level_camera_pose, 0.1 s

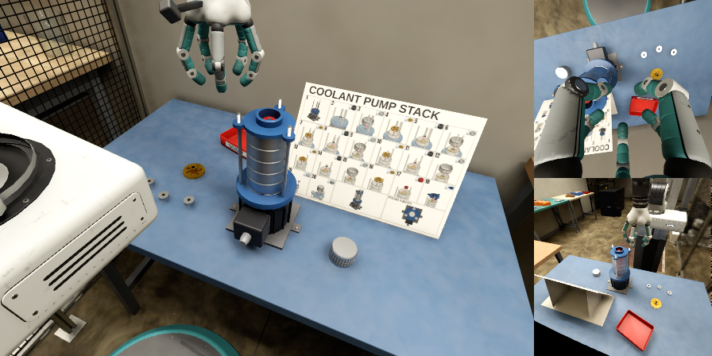R -72 216 506, -1 100 1, -4 -1 100, 64, tips 0 -40 146, 38 -12 146, 24 32 147, -24 32 147, -38 -12 147. Base. Camera 584, 2 68 73, 100 -3 0
R482554377499600501496499600064t500500500i500500500m500500500r500500500l500500500 B500500500

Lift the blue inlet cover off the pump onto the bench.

R494553373500600500496500600064r500501500
